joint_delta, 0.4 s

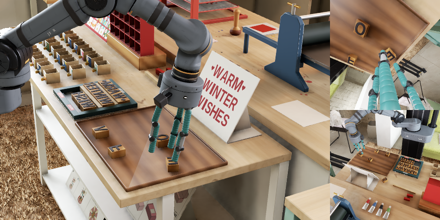R joints 70 -36 50 72 -27 82 -128, 438 -385 63, -19 7 -98, 93 -30 -20, 58. Torso joints 730. Base. Camera -115 -1456 766, 41 80 -44, 89 -45 1

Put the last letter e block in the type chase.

R500501505498500492509500
